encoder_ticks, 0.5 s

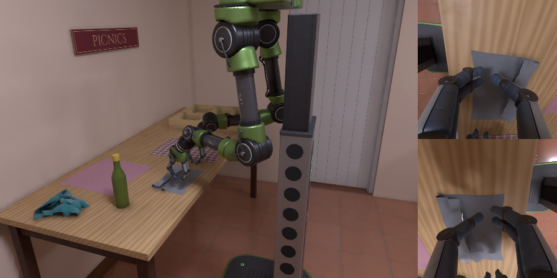R joints -28 -19 110 -25 -52 -144, 397 -102 67, 9 0 -100, -100 0 -9, 12, tips 0 -15 145, 12 14 146, -12 14 146. L joints -29 -19 110 -25 -53 -143, 398 98 68, 9 0 -100, 100 0 9, 12, tips 0 15 145, 12 -14 147, -12 -14 147. Torso joints 760. Base. Camera -222 1261 726, 35 -87 -34, -93 -36 -3
1733,1830,3301,1768,1458,408,12,0,-15,145,12,14,146,-12,14,146,1723,1835,3301,1760,1444,422,12,0,15,145,12,-14,147,-12,-14,147,760,0,0,2048

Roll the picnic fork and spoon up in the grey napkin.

1726,1830,3284,1778,1450,413,21,0,-19,145,12,19,146,-12,19,146,1721,1839,3278,1772,1440,422,22,0,20,145,12,-19,147,-12,-19,147,760,0,0,2048
